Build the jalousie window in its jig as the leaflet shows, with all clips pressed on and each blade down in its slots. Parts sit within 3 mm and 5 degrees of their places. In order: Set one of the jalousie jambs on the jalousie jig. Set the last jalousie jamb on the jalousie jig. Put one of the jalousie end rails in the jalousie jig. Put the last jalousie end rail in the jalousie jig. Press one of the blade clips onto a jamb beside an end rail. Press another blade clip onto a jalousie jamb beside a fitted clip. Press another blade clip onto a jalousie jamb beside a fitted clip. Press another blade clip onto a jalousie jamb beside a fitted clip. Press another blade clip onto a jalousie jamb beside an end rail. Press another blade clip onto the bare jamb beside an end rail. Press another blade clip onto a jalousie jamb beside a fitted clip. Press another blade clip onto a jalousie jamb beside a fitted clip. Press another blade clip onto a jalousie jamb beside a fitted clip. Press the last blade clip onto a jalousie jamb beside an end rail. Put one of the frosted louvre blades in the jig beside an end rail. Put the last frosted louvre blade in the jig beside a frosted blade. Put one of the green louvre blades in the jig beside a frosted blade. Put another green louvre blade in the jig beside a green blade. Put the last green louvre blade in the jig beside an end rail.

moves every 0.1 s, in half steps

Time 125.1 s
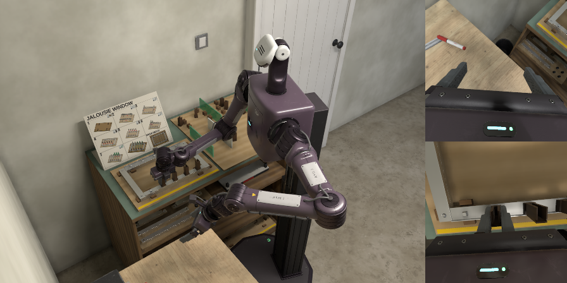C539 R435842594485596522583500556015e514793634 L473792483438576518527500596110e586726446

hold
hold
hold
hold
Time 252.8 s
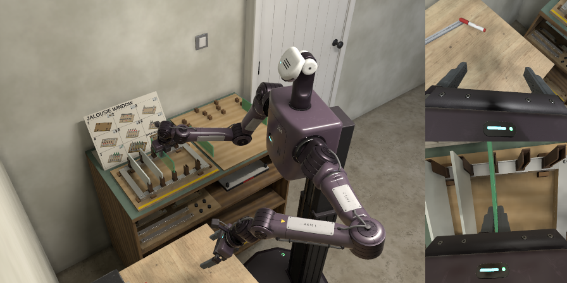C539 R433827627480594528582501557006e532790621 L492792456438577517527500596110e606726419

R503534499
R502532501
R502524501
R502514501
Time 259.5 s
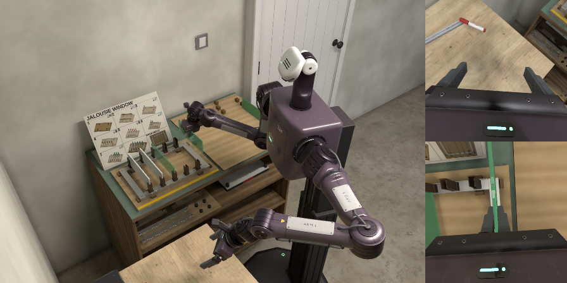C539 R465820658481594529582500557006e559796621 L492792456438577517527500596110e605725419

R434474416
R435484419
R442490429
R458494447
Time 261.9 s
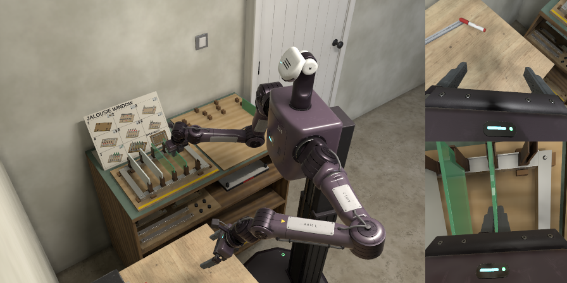C539 R447835636479594528582502557006e548795622 L492792456438577517527500596110e605726419

hold
R502502501500500500514
hold
hold
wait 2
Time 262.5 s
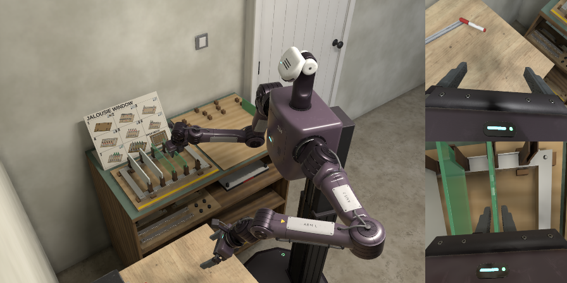C539 R447835636479594528582501557020e548795622 L492792456438577517527500596110e605726419

hold
hold
hold
R502478501
R501454503
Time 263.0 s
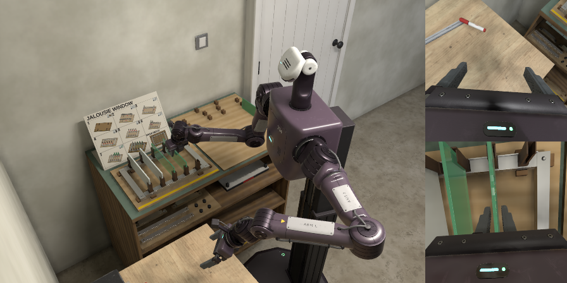C539 R447832636479594528582502557020e548795622 L492792456438577517527500596110e605726419

R501426503
R506408507
R522424538
R539454574
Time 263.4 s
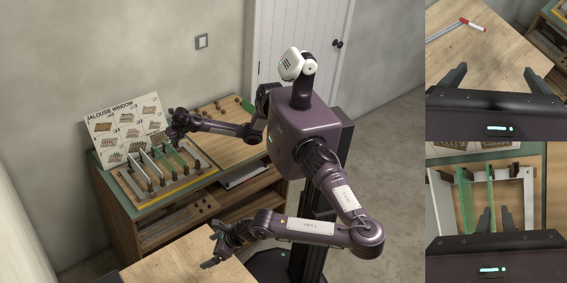C539 R450815642479594528582502557020e546793625 L492792456438577517527500596110e605726419

R554484596
R560502603
R563510604
R567510601
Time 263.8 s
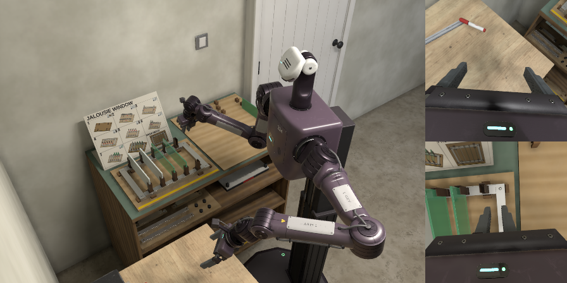C539 R464815664479594527582502557020e554796621 L492791456438577517527500596110e605726419

R569508600503500499500
R573508598
R574508596
R576510595
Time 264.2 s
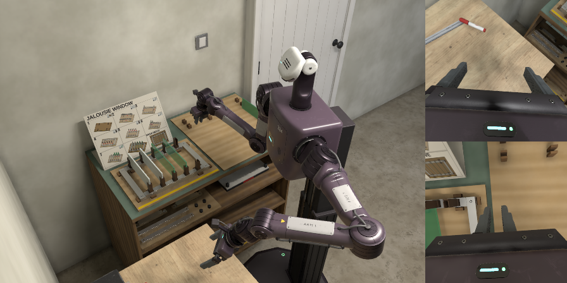C539 R480817685479594528582501557020e555797615 L492792456438577517527500596110e605726419

R580510592
R583508589
R584508587
R587508586
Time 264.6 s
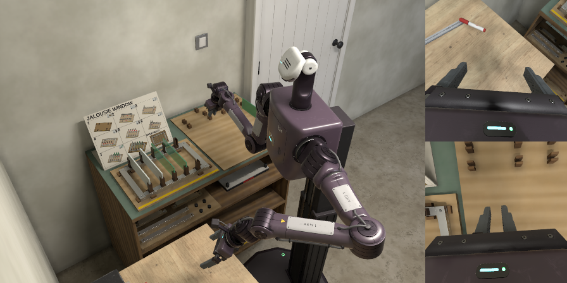C539 R496819702479594528582501557020e550797613 L492792456438577517527500596110e605725419

R590508583
R594508580
R593506576501500498500
R596506575
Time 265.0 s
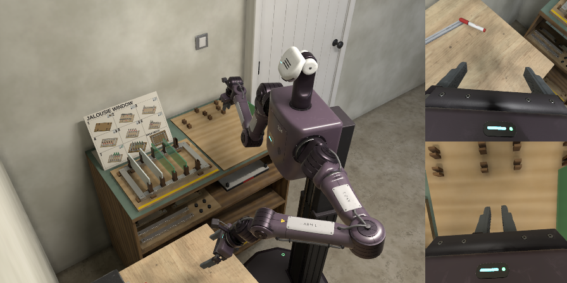C539 R516821720479594528582501558020e545795620 L492792456438577517527500596110e605725419

R599506572
R599508568
R601508564
R604508561
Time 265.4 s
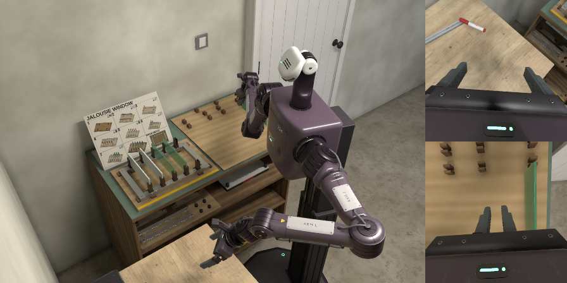C539 R541824737479594528582501558020e546791632 L492792456438577517527500596110e605725419

R599512554
R589518546
R566518533
R540516518
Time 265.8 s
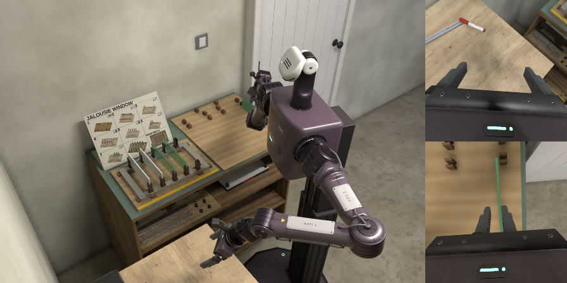C539 R558828746479594528582501558020e552786642 L492791456438577517527500596110e605725419

R519508506
R506502501
hold
hold
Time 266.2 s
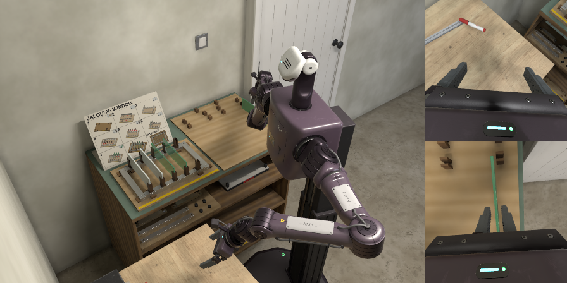C539 R559829746480594528582501558020e553786643 L492792456438577517527500596110e605725419

R503528497501500498500
R503556497
R502558496
R501542498
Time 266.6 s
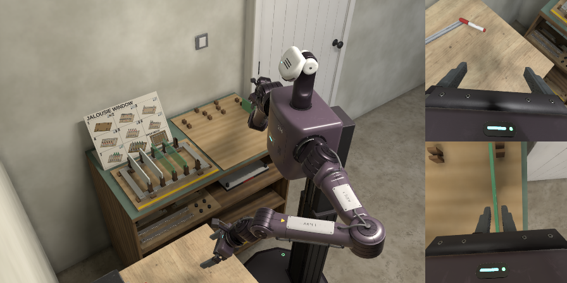C539 R559839746480594528582500558020e554786642 L492791456438577517527500596110e605725419

R503532499
R503526499
R503514499
hold
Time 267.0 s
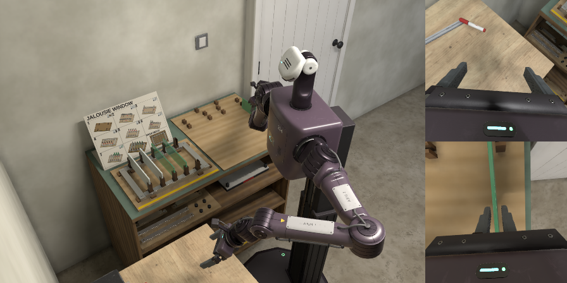C539 R559844746481594528582500558020e555787642 L492792456438577517527500596110e605725419

hold
R503498499500500500480
hold
hold
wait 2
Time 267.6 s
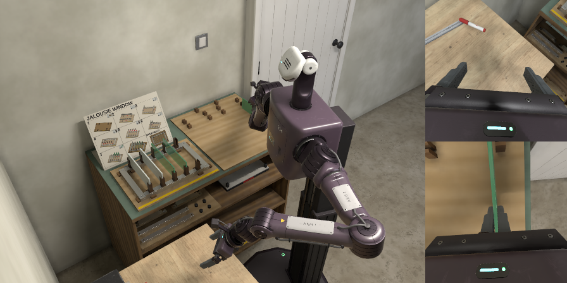C539 R559844746481594528582500558006e555787642 L492792456438577517527500596110e605725419

hold
R502498501
R502488501
R502474501
R500458500
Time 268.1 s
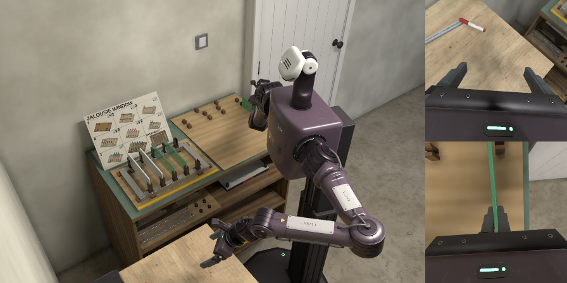C539 R559841746481594528582500557006e555787642 L492791456438577517527500596110e605725419

R501450498
R503456497
R503468499
R503484499
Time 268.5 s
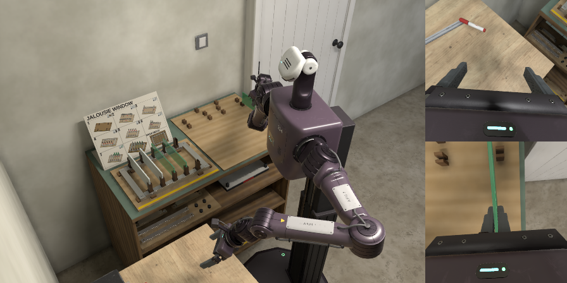C539 R559833746481594528582499558006e554786642 L492792456438577517527500596110e605725419

R503494499
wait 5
R503496497
hold
hold
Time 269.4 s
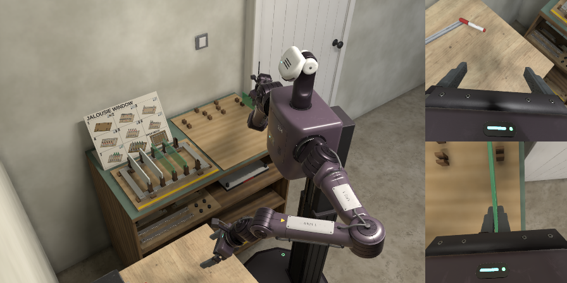C539 R559833746481594528582500558006e553786642 L492791456438577517527500596110e605725419

R503496499
hold
R495494491
R482492477
R462490457
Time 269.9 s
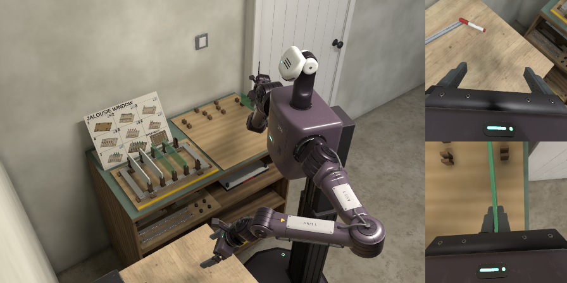C539 R556832742481594528582499557006e552788639 L492791457438577517527500596110e605725419

R443488436
R430486421
R421484415
R420484414499500502500
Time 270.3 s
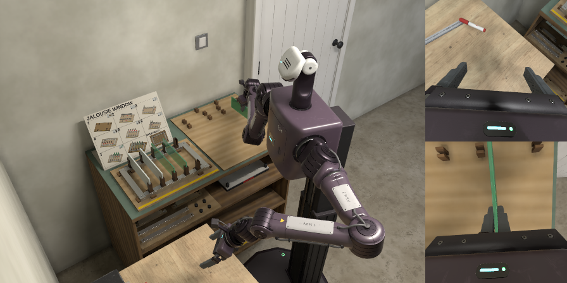C539 R539829725481594529582499557006e547794623 L492792456438577517527500596110e605725419

R420484414
R420486414
R420486413
R420486413
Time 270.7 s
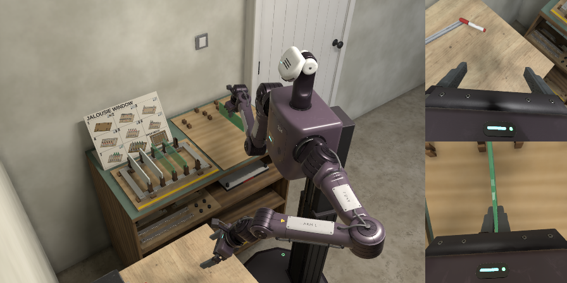C539 R523826709481594529582499557006e548797607 L492792456438577517527500596110e605725419

R418484414
R420484414
R420486414499500502500
R420486414
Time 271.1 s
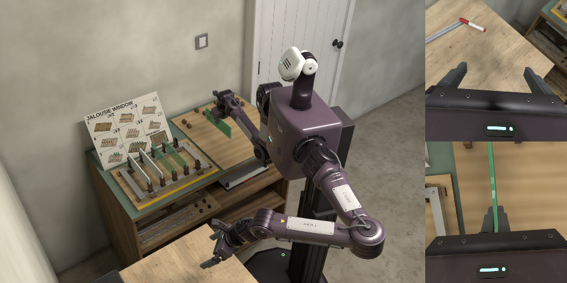C539 R504823689480594529582500557006e560798600 L492792456438577517527500596110e605725419

R420486414
R419486416
R419486416
R419486416497500501500
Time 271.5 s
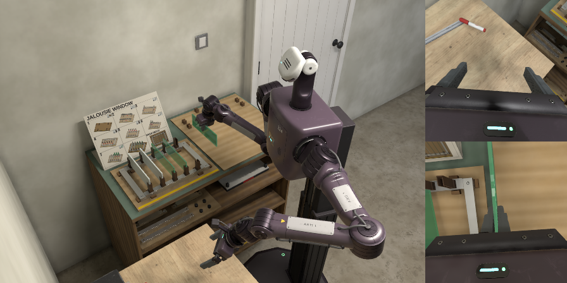C539 R483819668480594528582500557006e568798609 L492792456438577517527500596110e605725419

R420488414
R423488418e465492550
R426486424500500500500e453492543
R440488439
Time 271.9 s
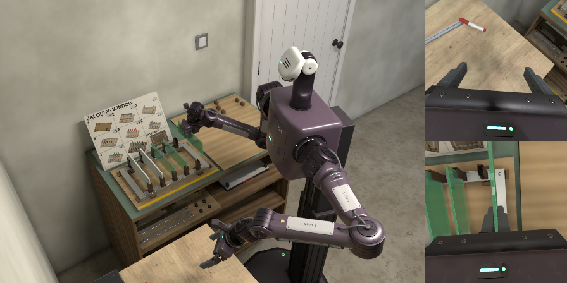C539 R467817652480594528582501557006e562796620 L492792456438577517527500596110e605725419

R459492458
R479494478
hold
hold
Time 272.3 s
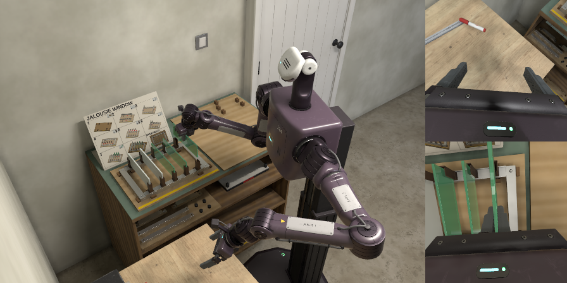C539 R461816645480594528582501557006e557795623 L492792456438577517527500596110e605726419

hold
R502498501
R502508501
R503524503
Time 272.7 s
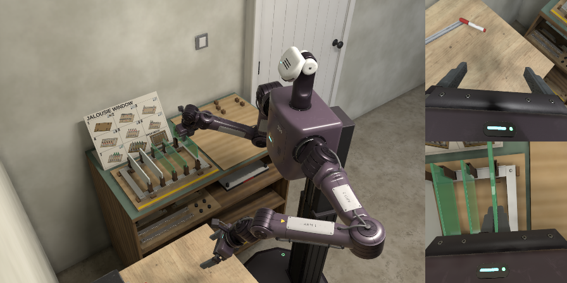C539 R461818645480594528582501557006e557795623 L492792456438577517527500596110e605725419

R505530504
R503524503
R502516501
R503512499
